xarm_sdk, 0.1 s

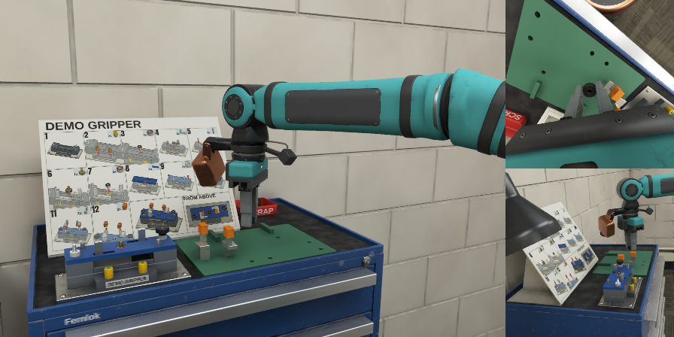R 543 106 72, 0 0 -100, -59 81 0, 23. Camera -133 594 323, 79 -58 -18, -59 -81 1
arm.set_servo_cartesian([542.9, 106.0, 71.6, -179.8, -0.1, -143.9])
arm.set_gripper_position(175)

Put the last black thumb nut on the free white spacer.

arm.set_servo_cartesian([549.9, 151.6, 105.5, -179.9, -0.1, -113.4])
arm.set_gripper_position(2)
